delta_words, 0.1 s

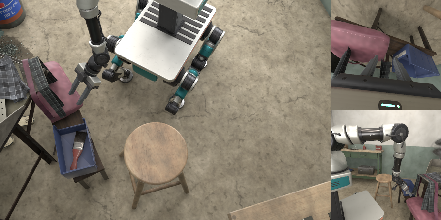R -344 1387 654, -50 77 -40, 63 1 -78, 56. Camera 1525, 5 92 40, 100 -6 0

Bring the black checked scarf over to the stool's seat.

R left 4 down 7 away 15 tipnear 1 cw 3
